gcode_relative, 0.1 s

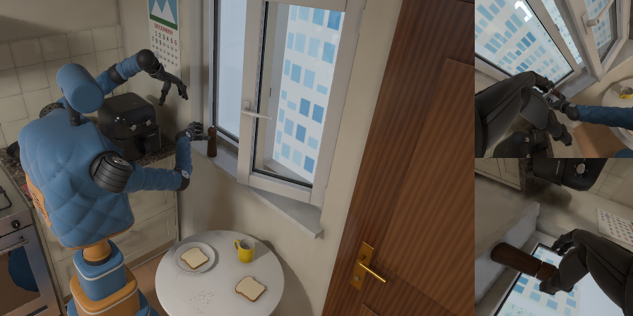R 673 104 1177, 94 -9 -34, 9 100 0, 70, tips 17 3 124, 27 90 125, 6 90 125, -16 90 121. L 432 -5 1479, 0 0 -100, -100 0 0, 96, tips 17 13 122, 29 -106 123, 6 -107 125, -18 -107 121. Camera -415 -1329 2221, 57 61 -55, 75 -66 5

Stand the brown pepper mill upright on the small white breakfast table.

T1 G91 G1 X12.9 Y-1.2 Z-5.2 A0.0 B0.0 C0.0 S62.4
T1 M100 (thumb) 0.0 1.9 0.0
T1 M100 (ring) 0.1 -1.3 0.0
